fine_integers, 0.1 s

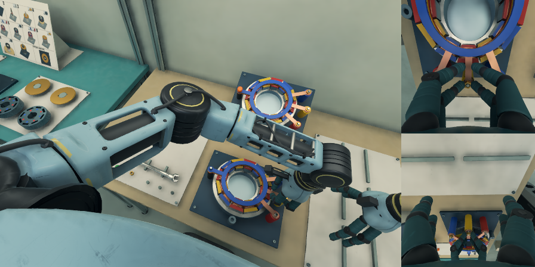R 351 -291 987, 0 26 -97, -100 1 0, 112, tips 19 -66 132, 19 66 131, -19 66 131, -19 -66 131. L 352 -134 970, 0 9 -100, 100 1 0, 8, tips 19 13 131, 19 -12 131, -19 -13 131, -19 12 131. Base. Camera 118 24 1530, 51 21 -83, 38 -93 0
35084,-29076,98689,-20722,20942,2717,11170,1890,-6638,13152,1857,6568,13144,-1857,6571,13143,-1857,-6595,13109,35231,-13363,96994,-21658,-21828,-970,845,1879,1257,13077,1857,-1208,13086,-1857,-1310,13106,-1857,1236,13086,0,0,0

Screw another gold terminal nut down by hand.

35100,-29067,98686,-20726,20945,2713,11170,1897,-6632,13156,1857,6559,13151,-1857,6561,13150,-1857,-6655,13116,35682,-13458,97029,-24122,-19168,-1079,872,1879,1276,13084,1857,-1240,13097,-1857,-606,12840,-1857,622,12897,20,14,2
